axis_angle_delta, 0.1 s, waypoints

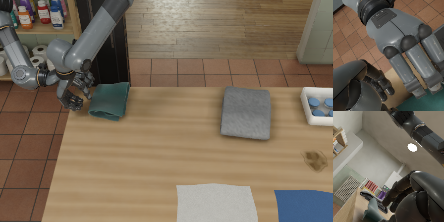R 490 27 911, 4 80 -60, 3 60 80, 24, tips 17 27 124, 25 67 125, 6 67 125, -14 67 121. L 577 29 915, -6 58 -81, 2 81 58, 23, tips 17 -28 123, 25 -68 124, 6 -67 125, -14 -67 121. Camera 1507 310 1803, -70 0 -71, 0 100 0

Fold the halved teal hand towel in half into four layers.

right position: -0.1 -0.3 0.4; rotation: -0.97 0.23 -0.10 0.3; gripper: 2.3; thumb: 0.0 -0.1 0.0; index: 0.0 0.0 0.0; middle: 0.0 0.0 0.0; ring: 0.0 0.0 0.0
left position: 0.0 -0.2 0.9; rotation: -0.99 0.10 0.01 3.9; gripper: 2.3; thumb: 0.0 0.2 0.0; index: 0.0 0.0 0.0; middle: 0.0 0.1 0.0; ring: 0.0 -0.1 0.0
